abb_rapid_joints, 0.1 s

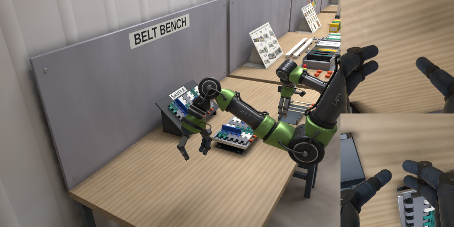R joints 12 -7 112 -28 -98 -107, 407 -314 906, 0 20 -98, 1 98 20, 15, tips 0 -16 145, 12 16 146, -12 15 146. L joints 7 11 111 -33 -96 -133, 528 338 1021, 0 0 -100, 43 90 0, 50, tips 0 34 146, 12 -33 147, -12 -33 147. Torso joints 719. Base. Camera 36 1111 1641, 54 -71 -45, -82 -57 -8
T_ROB_R: MoveAbsJ [11.8,-7.0,112.5,-28.3,-98.2,-107.0], vmax, fine, tool0;
T_ROB_R: g_MoveTo 14.5;
T_ROB_R: Set_thumb [0.0,-16.2,145.4];
T_ROB_R: Set_index [11.5,15.5,146.3];
T_ROB_R: Set_middle [-11.5,15.3,146.3];
T_ROB_L: MoveAbsJ [7.4,10.6,110.8,-32.7,-95.7,-133.5], vmax, fine, tool0;
T_ROB_L: g_MoveTo 50.2;
T_ROB_L: Set_thumb [0.0,34.2,145.6];
T_ROB_L: Set_index [11.5,-33.1,146.8];
T_ROB_L: Set_middle [-11.5,-33.1,146.6];
Set_torso [719.3];
Set_base [0.0,0.0,0.0];

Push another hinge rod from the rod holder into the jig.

T_ROB_R: MoveAbsJ [21.9,-6.4,111.0,-32.3,-90.4,-115.5], vmax, fine, tool0;
T_ROB_R: g_MoveTo 15.9;
T_ROB_R: Set_thumb [0.0,-16.7,145.5];
T_ROB_R: Set_index [11.5,15.9,146.2];
T_ROB_R: Set_middle [-11.5,15.6,146.2];
T_ROB_L: g_MoveTo 50.1;
T_ROB_L: Set_thumb [0.0,34.2,145.5];
T_ROB_L: Set_index [11.5,-33.2,146.7];
T_ROB_L: Set_middle [-11.5,-33.2,146.5];
Set_base [-0.1,0.1,0.0];
